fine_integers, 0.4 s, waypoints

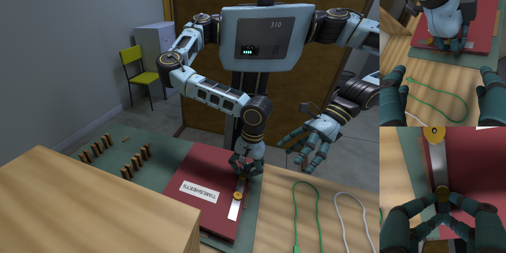R 472 -42 54, 0 0 -100, -34 -94 0, 16, tips 18 -16 129, 19 16 130, -19 4 126, -19 -5 126. L 476 81 140, 33 -60 -73, -93 -5 -37, 112, tips 18 66 131, 19 -66 131, -19 -67 131, -19 66 131. Base. Camera 901 -129 519, -80 -17 -57, -18 98 -5
47154,-4209,5398,30926,-5431,-3,1595,1765,-1582,12913,1857,1633,13004,-1857,450,12582,-1857,-517,12579,47619,8120,13979,18782,-20399,10524,11170,1830,6648,13133,1857,-6602,13108,-1857,-6659,13089,-1857,6617,13100,0,0,0

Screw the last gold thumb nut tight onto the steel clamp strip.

47416,-4011,5455,30492,-7721,46,99,1857,938,11705,1757,-2381,10300,-1857,-2205,10646,-1857,2146,10677,47648,8120,13968,18789,-20415,10520,11170,1833,6642,13137,1857,-6639,13094,-1857,-6653,13095,-1857,6637,13093,5,13,7
